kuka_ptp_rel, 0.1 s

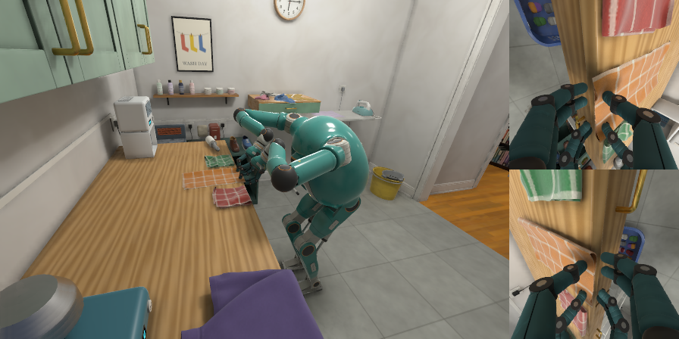R joints 113 55 -80 141 -131 88 106, 448 -39 885, 62 18 -76, -76 -10 -65, 19, tips 0 -19 145, 12 17 147, -12 17 147. L joints 104 54 -70 142 -133 94 100, 449 44 883, 62 -18 -76, 76 -9 64, 21, tips 0 20 145, 12 -17 147, -12 -17 147. Torso joints 373. Base. Camera 667 1023 1433, -24 -86 -44, -97 25 3

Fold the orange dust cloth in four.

R: PTP_REL {A1 0.04, A2 -0.03, A3 0.05, A4 0.07, A5 0.08, A6 0.09, A7 0.06}
R: GRIP(10.5)
R: SET_thumb({thumb_x 0.0, thumb_y 1.2, thumb_z 0.0})
R: SET_index({index_x 0.0, index_y -1.9, index_z 0.0})
R: SET_middle({middle_x 0.0, middle_y -1.4, middle_z 0.0})
L: PTP_REL {A1 0.08, A2 0.07, A3 0.13, A4 0.11, A5 0.19, A6 0.08, A7 0.03}
L: GRIP(12.6)
L: SET_thumb({thumb_x 0.0, thumb_y -1.2, thumb_z 0.0})
L: SET_index({index_x 0.0, index_y 1.4, index_z 0.0})
L: SET_middle({middle_x 0.0, middle_y 1.4, middle_z 0.0})
